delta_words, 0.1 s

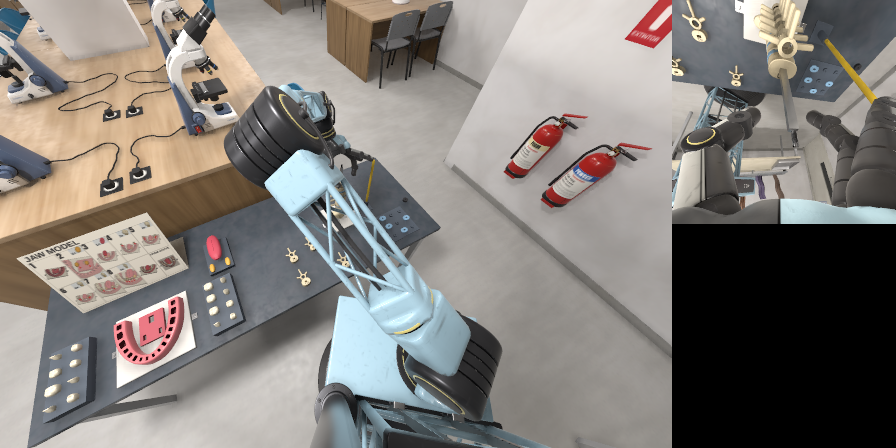R 38 660 655, 36 90 -22, 73 -13 67, 62, tips 0 -44 175, 30 117 163, 0 42 178, -30 125 157. Camera 997, 0 84 54, 100 0 0

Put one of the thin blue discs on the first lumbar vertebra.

R right 33 up 3 near 37 tipaway 2 ccw 6 tipleft 3t500500500i500503497m500500500r500500500
